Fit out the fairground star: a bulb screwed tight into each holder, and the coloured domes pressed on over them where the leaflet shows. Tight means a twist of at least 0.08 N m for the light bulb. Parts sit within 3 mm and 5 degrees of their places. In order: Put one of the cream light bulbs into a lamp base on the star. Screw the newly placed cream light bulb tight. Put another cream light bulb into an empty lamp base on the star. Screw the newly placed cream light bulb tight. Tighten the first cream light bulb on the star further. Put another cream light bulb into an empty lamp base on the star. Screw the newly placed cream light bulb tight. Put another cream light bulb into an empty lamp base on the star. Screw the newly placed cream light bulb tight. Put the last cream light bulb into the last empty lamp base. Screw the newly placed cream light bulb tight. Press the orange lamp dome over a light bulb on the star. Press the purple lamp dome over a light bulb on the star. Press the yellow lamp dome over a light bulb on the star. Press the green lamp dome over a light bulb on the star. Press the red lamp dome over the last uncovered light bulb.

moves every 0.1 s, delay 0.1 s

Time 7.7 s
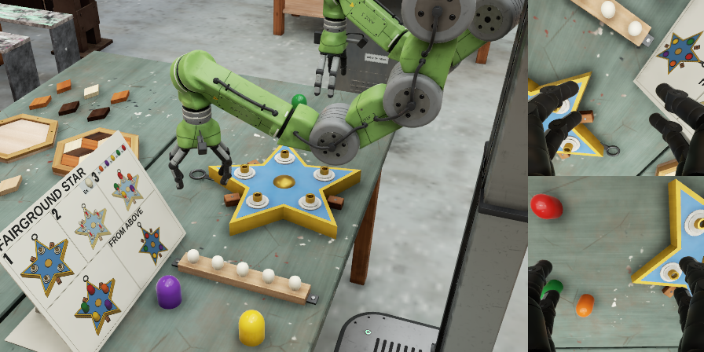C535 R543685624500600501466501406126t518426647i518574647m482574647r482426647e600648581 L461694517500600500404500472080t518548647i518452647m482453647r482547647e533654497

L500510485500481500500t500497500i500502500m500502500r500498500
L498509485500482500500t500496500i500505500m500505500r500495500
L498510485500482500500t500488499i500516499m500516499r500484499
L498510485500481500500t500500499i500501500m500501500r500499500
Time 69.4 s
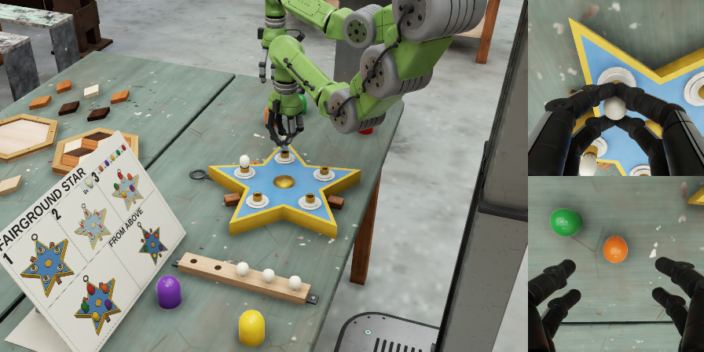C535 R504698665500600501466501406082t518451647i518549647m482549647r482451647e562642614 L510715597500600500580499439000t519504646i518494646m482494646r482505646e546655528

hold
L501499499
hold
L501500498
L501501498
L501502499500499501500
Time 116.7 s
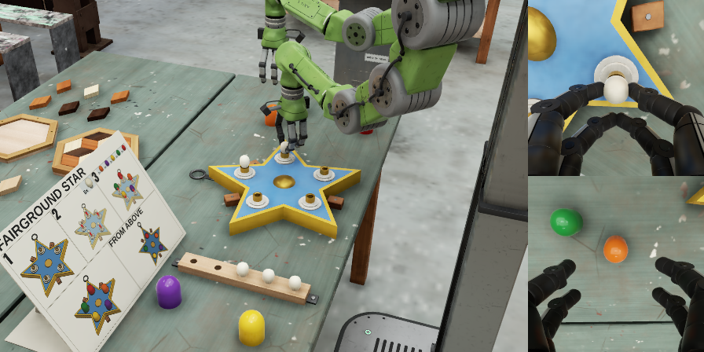C535 R504698665500600501466501406082t518451647i518549647m482549647r482451647e562644614 L515720598500600499461501592018t519517646i518482647m482496646r482506646e548656529

L501499498500507500500
L501499498500510500500
L501499497500514500500
L501499496501518500500
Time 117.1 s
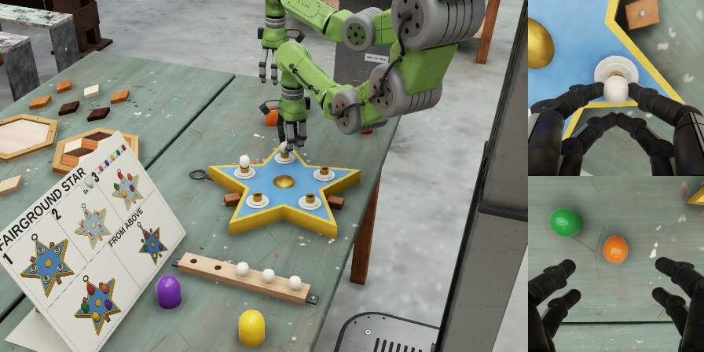C535 R504698665500600501466501406082t518451647i518549647m482549647r482451647e562644614 L515720597500600499475501597018t519517646i518482647m482496646r482506646e548656528

L501499496501521500500
L501499495500524500500
L500499495500526500500e500504498
Re499497501 L500499495500526500500
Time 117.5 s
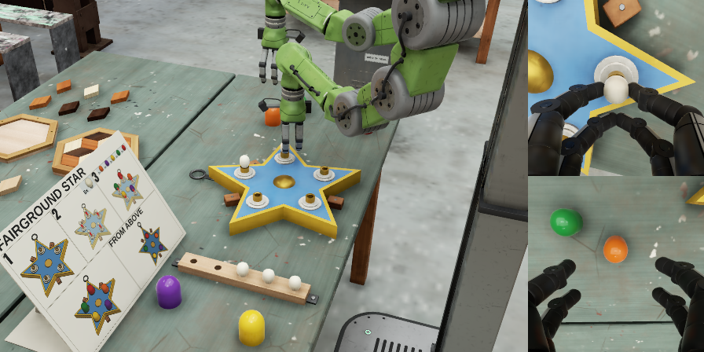C535 R504698665500600501466501406082t518451647i518549647m482549647r482451647e562644614 L515720596500600500510500599018t519517646i518482647m482496646r482506646e548657526

L499499495500526501500e500501498
L499499495500526501500
L499499495500526500500
L498499496500526500500t499481492i501529486m500527483
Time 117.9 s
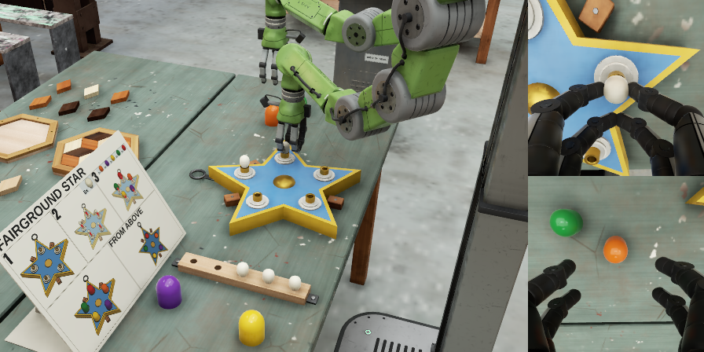C535 R504698665500600501466501406082t518451647i518549647m482549647r482451647e562644614 L515720594500600500548500588019t520517646i518482647m482496646r482506646e549657525

L497499496500527500500
L498499495500527500500i501529486
L500499494500526500500i501528486
L500500494500526500500i502527487
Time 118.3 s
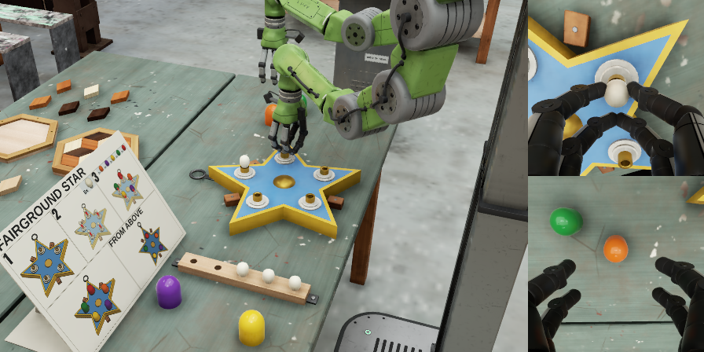C535 R504698665500600501466501406082t518451647i518549647m482549647r482451647e562644614 L512720594499600500581501559016t520517646i518484646m482496646r482506646e548657525

L500500494500526499500i502526487
L500500493500526499500t498482492i502525488
L500500493500527500500i502525488
L500500493500526500500i502525488
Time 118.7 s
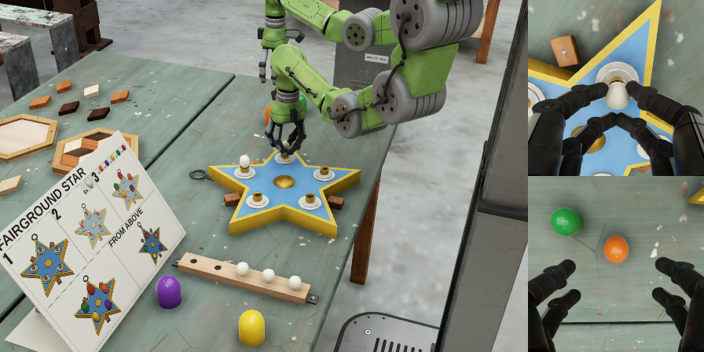C535 R504698666500600501466501406082t518451647i518549647m482549647r482451647e562644614 L511719594499600501596501528014t521516646i518486646m482496646r482506646e548656525

L500500492499523499500
L500500491499520499500
L501500491500516500500
L501500491500512500500
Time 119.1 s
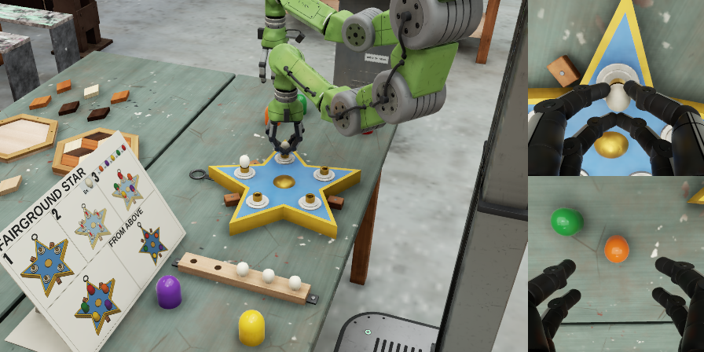C535 R504698666500600500466501406082t518451647i518549647m482549647r482451647e562644614 L509719594499600501600501495011t521514646i518487645m482496646r482506646e547655525

L501500490499508499500
L501500490499505499500
hold
hold
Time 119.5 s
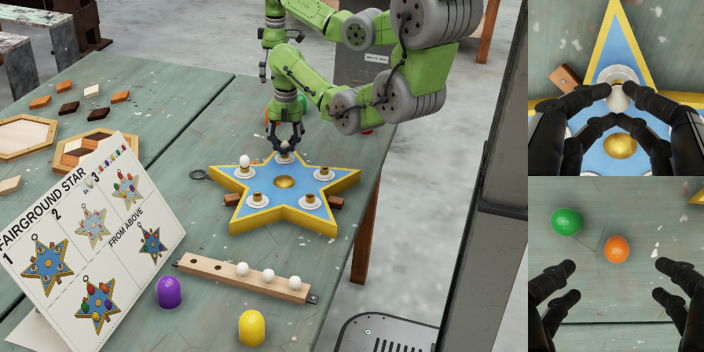C535 R504698666500600500466501406082t518451647i518549647m482549647r482451647e562644614 L509719594500600501599500489009t521513645i518488645m482496646r482506646e547655525

L502500491
L501499493
L501499495
L501499497t498489494i500517492m500521488r500480489
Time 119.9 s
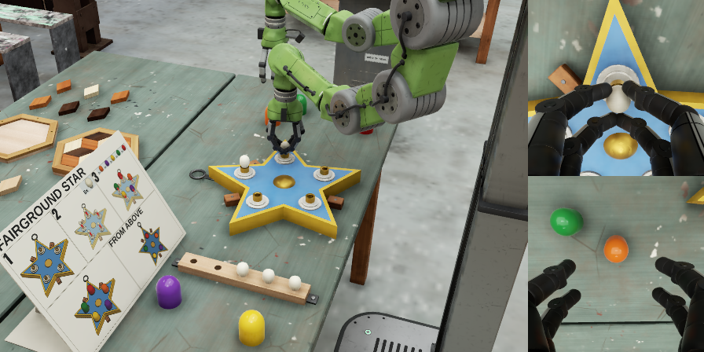C535 R504698665500600501466501406082t518451647i518549647m482549647r482451647e562644614 L509719595500600500599500489008t521513645i518489644m482496646r482506646e547654526

Lt500496498i500505498m500508497r500493497
L501498496500500500500t501501500i500498501m500499500r500501500
Lt501501500i500497501r500501500
L501499496t500502500i500497500m500498499r500501499
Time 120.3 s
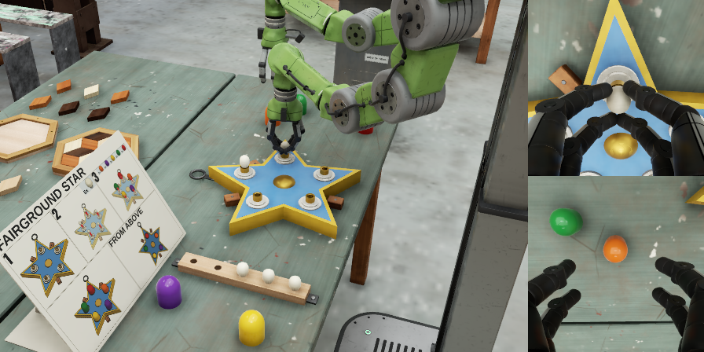C535 R504698665500600501466501406082t518451647i518549647m482549647r482451647e562644614 L509719595500600500599500488011t521515646i518487645m482494647r482508647e546654526

Lt499502500i500497500m500498500r500501500
Lt499506500i500494500m500493500r500506500
Lt498513500i500486500m500482500r500516500
Lt498518500i500483501m500480500r500518500
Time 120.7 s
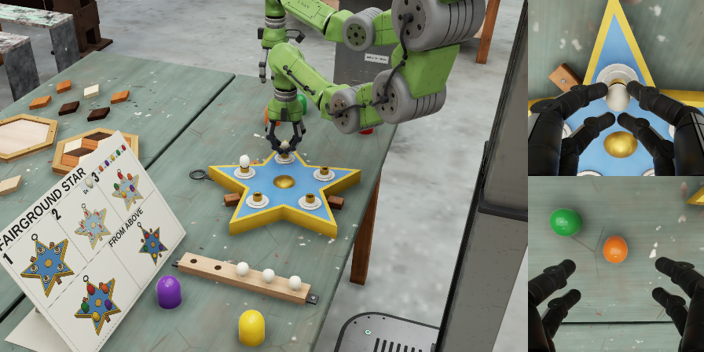C535 R504698665500600501466501406082t518451647i518549647m482549647r482451647e562644614 L509719594500600500599500489024t521521646i518481645m482488647r482513646e546654526

Lt498511500i500489501
Lt499502501i500497501
Lt499496501
Li500502500
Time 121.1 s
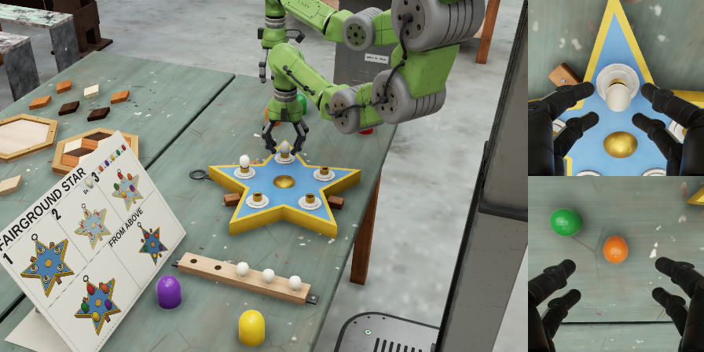C535 R504698665500600501466501406082t518451647i518549647m482549647r482451647e562644614 L509719594500600500599500489043t519530647i518471647m482473647r482527646e546654526

hold
Lt500499500i500501500
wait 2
L501498499
L501497499
L500496498
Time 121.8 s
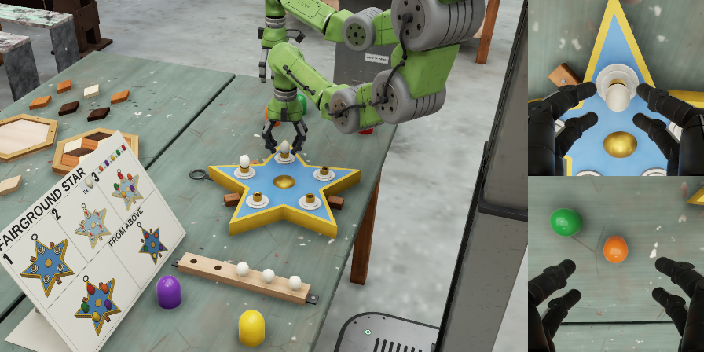C535 R504698665500600501466501406082t518451647i518549647m482549647r482451647e562644614 L509719594500600500599500489040t518528647i518472646m482472647r482527646e546654526

L500495498
L501493499
L501490499
L500488499500499500500
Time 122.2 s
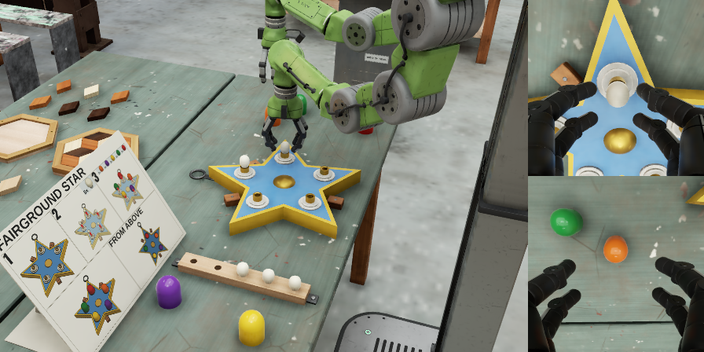C535 R504698665500600501466501406082t518451647i518549647m482549647r482451647e562644614 L510716594500600500599500489040t518528647i518472646m482472647r482527646e546653526

L500488499500497500500
L500488498500489500500
L498488497500478500500
L495490495500466500500
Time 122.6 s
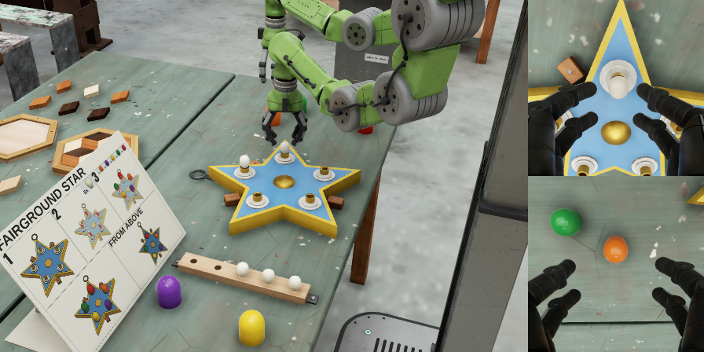C535 R504698665500600501466501406082t518451647i518549647m482549647r482451647e562644614 L509711594500600500599500514040t518528647i518472646m482472647r482527646e546653526

L493492494500456500500
L492494493500449500500
L491494492500446500500
L491495492500446500500
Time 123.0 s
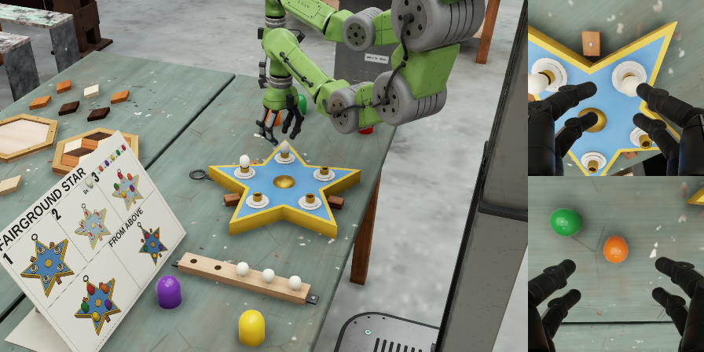C535 R504698665500600501466501406082t518451647i518549647m482549647r482451647e562644614 L505708591500600500569500572040t518528647i518472646m482472647r482527646e545654525

L491496492500445500500
L492497492500445500500
L491498491499446500500
L491498491499446500500
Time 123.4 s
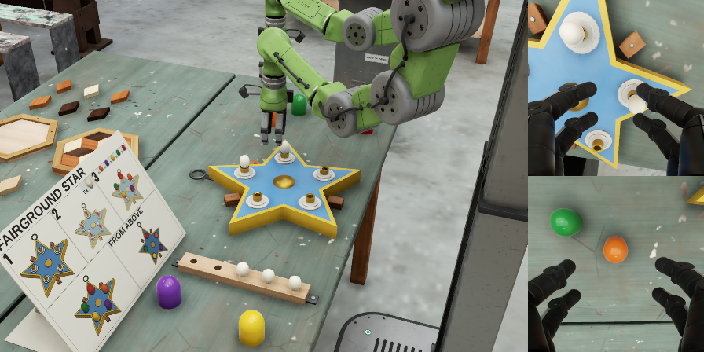C535 R504698665500600501466501406082t518451647i518549647m482549647r482451647e562644614 L501707588500600500493500600040t518528647i518472646m482472647r482527646e543655524

L491499492500445500500
L491499492500445500500
L491499492500445500500
L491499492500446500500
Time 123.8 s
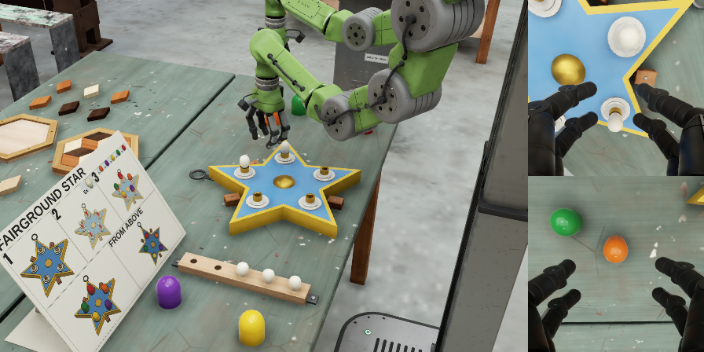C535 R504698665500600501466501406082t518451647i518549647m482549647r482451647e562644614 L497707585500600500421500562040t518528647i518472646m482472647r482527646e542656523

L491499492500446500500
L491499491500446500500
L491500491500445500500
L491500491500445500500
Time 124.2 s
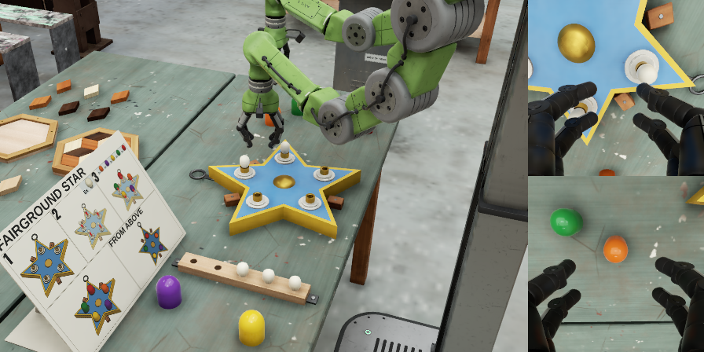C535 R504698665500600501466501406082t518451647i518549647m482549647r482451647e562644614 L493707582501600500401501484040t518528647i518472646m482472647r482527646e540658522

L491499492500445500500
L491500492499446500500
L491501492500445500500
L491501492500445500500
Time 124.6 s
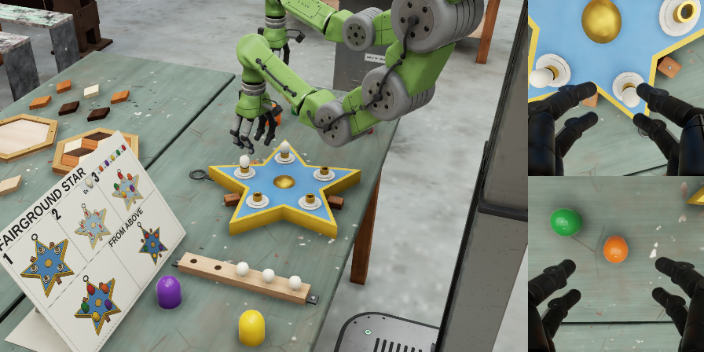C535 R504698665500600501466501406082t518451647i518549647m482549647r482451647e562644614 L488707579500600500446500416040t518528647i518472646m482472647r482527646e538658521

L491502491500445500500
L491502492500446500500
L491503493500446500500
L492504493500445500500
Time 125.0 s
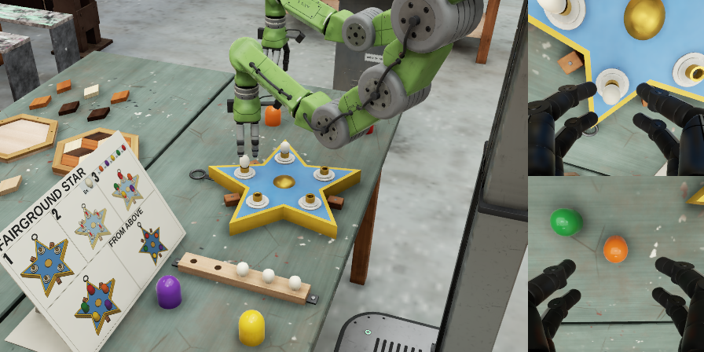C535 R504698665500600501466501406082t518451647i518549647m482549647r482451647e562644614 L484709576501600500526500403040t518528647i518472646m482472647r482527646e536659520

L493506493500446501500
L495508494500450501500
L498510495500456500500
L499510498500468500500
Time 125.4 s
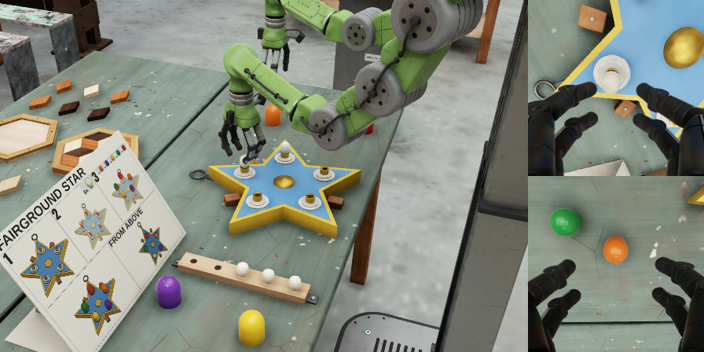C535 R504698665500600501466501406082t518451647i518549647m482549647r482451647e562644614 L481713574500600500585500448040t518528647i518472646m482472647r482527646e536659519

L500510499500480500500
L501510499501489501500
L501509498
L501507498
